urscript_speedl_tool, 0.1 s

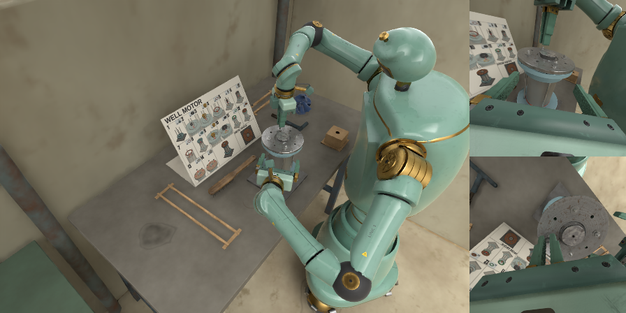R 161 701 883, 1 100 0, 26 0 -96, 9. L 146 753 738, 27 14 95, 96 0 -27, 108. Base. Camera 952, -1 70 71, 100 1 0

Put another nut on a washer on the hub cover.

speedl(in_tool([0.000, -0.003, 0.014, 0.00, 0.00, 0.00]), a=5) # right
rq_move(238) # right
speedl(in_tool([0.000, 0.000, 0.000, 0.00, 0.00, 0.00]), a=5) # left
rq_move(4) # left
set_base([0.000, 0.000, 0.00])
